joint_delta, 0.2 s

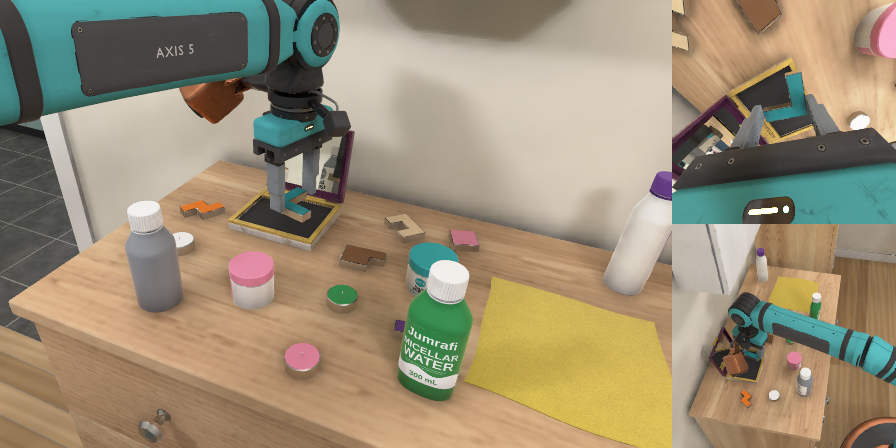R joints 23 6 87 0 87 -91, 667 -256 68, 0 1 -100, -93 38 1, 59. Camera 92 -449 404, 82 18 -54, 25 -97 5

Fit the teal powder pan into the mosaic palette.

R476494525493479381494
